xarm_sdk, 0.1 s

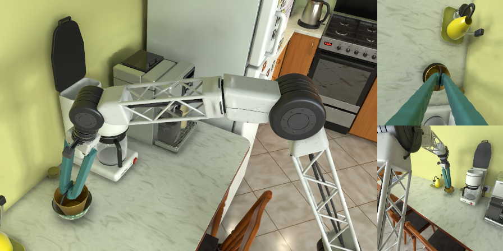R 988 300 124, 31 0 -95, 95 0 31, 2. Camera 364 855 1042, 29 -73 -62, -90 -43 9
arm.set_servo_cartesian([988.4, 299.6, 124.2, 161.9, 0.0, 90.3])
arm.set_gripper_position(8)

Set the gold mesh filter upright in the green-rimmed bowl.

arm.set_servo_cartesian([988.0, 300.0, 121.3, 162.1, -0.2, 90.3])
arm.set_gripper_position(115)
